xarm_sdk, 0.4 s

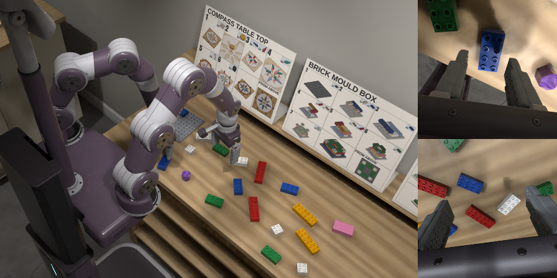R 423 -214 193, 0 0 -100, 18 98 0, 94. L 334 15 64, 0 1 -100, 36 -93 -1, 48. Base. Camera -405 -883 1448, 49 44 -75, 69 -73 2
right.set_servo_cartesian([423.2, -213.7, 192.9, 179.8, 0.1, 169.6])
right.set_gripper_position(850)
left.set_servo_cartesian([333.6, 15.1, 64.2, -179.6, -0.2, 21.0])
left.set_gripper_position(439)
base.move(0.0, 0.0, 0.0)

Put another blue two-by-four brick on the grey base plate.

right.set_servo_cartesian([423.7, -213.4, 192.7, 179.9, 0.2, 169.6])
left.set_servo_cartesian([331.7, 12.1, 51.1, -180.0, 0.0, 20.8])
